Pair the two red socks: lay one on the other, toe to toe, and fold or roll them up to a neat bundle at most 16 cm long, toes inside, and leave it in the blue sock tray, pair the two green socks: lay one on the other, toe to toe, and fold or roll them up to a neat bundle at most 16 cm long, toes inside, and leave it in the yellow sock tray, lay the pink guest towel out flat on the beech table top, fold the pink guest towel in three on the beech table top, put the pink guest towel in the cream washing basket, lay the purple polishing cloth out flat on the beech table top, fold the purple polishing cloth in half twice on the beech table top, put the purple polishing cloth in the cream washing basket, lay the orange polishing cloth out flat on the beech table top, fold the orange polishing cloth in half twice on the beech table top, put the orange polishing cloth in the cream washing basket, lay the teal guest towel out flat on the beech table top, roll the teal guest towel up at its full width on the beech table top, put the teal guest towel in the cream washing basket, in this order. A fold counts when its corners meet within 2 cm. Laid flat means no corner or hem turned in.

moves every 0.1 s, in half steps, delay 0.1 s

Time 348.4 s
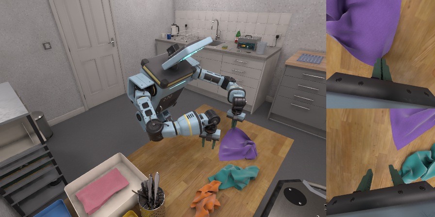C532 R562694441500600500594500466046e486651433 L621707499500600500423500564002e627654576

R570536506499482497500
R568542507499482497500
R557548505498484499500
R546552504498484499500e542510527
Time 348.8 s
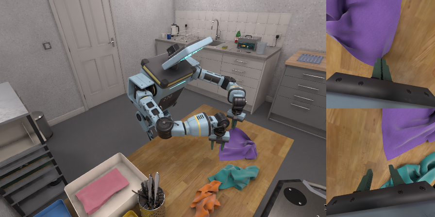C532 R576702442502600501598498478046e499652439 L621707499500600500423500564002e627654576

R535554504499484497500
R524550502499482497500
R513542501499484497500
R506524501499490497500
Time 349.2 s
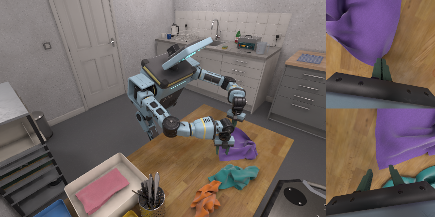C532 R584713443502600500600498491046e506655445 L621707499500600500423500564002e627655576

hold
R501500498500500500500
hold
hold
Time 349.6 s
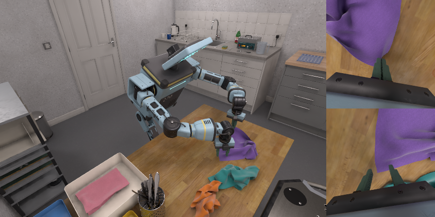C532 R585716443503600500600497495046e507657445 L621707499500600500423500564002e627654576

R499512502
R499524502
R501532503
R503528499500500500494
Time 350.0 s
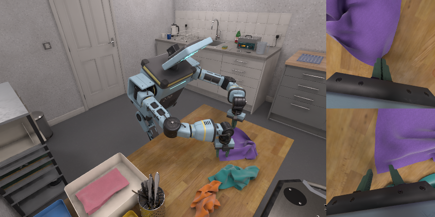C532 R585718443503600500600497495046e507658446 L621707499500600500423500564002e627655576

R504518500
R507506500500500500492
R509502501
R507502500500500500490
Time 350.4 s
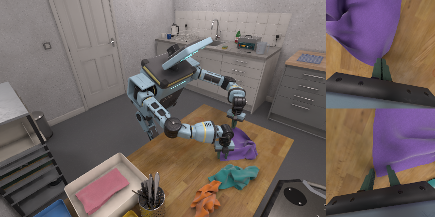C532 R586722443503600500600497495033e508660448 L621707499500600500423500564002e627655576

R509502501500500500490
R507502500500500500493
R507502500
R507502500500500500494
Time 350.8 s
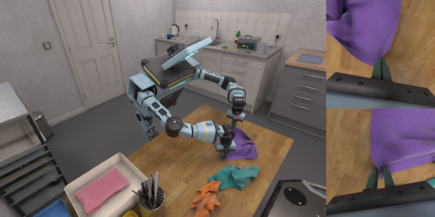C532 R588722443503600500600497495016e510659449 L621707499500600500423500564002e627655576

R510502499
R509502501500500500495
R509502501500500500495
R507502500500500500505
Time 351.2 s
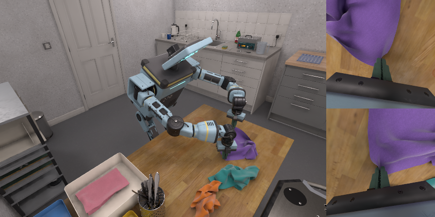C532 R589722443503600500600497495002e512659450 L621707499500600500423500564002e627655576

R505502499
R503502499
hold
R500502500500500500495
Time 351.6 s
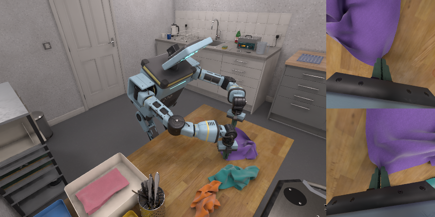C532 R591722443503600500600497495004e513659451 L621707499500600500423500564002e627655576

hold
hold
hold
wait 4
R498488499499510497500 L501492498498500499500
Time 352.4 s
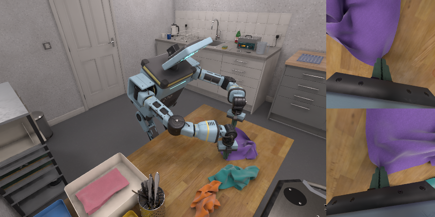C532 R591722443503600500600497495002e513659451 L621707499500600500423500564002e627655576

R497474498498520496500 L502482497495502497500
R495462497499524495500 L503474495494502494500
R491454499499524495500 L504474493496502495500e504480500
R488448497499526495500 L505472491496504495500
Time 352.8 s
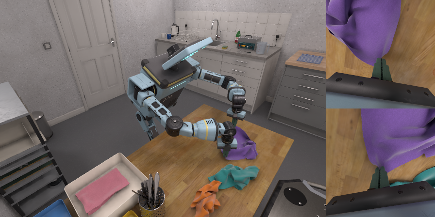C532 R590716443506600498598494482002e510658449 L621703498503600497424504564002e628653576

R486444496499526495500e476476474 L505468491496504495500
R481442496499524495500 L503466490496502495500
R478438494498524496500 L505464487496502495500
R477440496498524496500 L505464484495502493500
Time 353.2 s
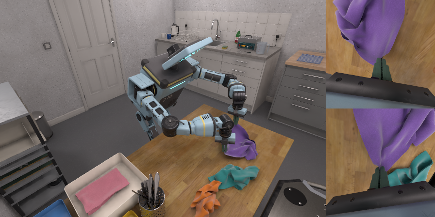C532 R586704442510599495593489464002e505653443 L622696496506600494425509566002e628649576

R476440498499524495500 L505464484495502493500
R473442498497524494500 L505466487496502495500
R473448498499524495500 L505466487496504495500
R473456498498526496500 L504470486494504494500
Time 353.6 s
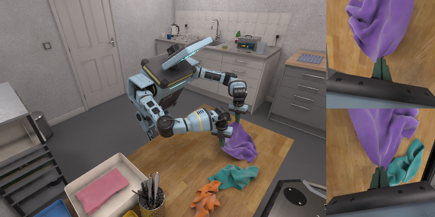C532 R581691441513599491584484448002e499649438 L623688493510599490427514567002e629646574

R474460497498524496500 L503474488494502494500
R479464497499524495500 L504478489494502494500
R481470496499524495500 L503482490496502495500
R489484498 L503492495
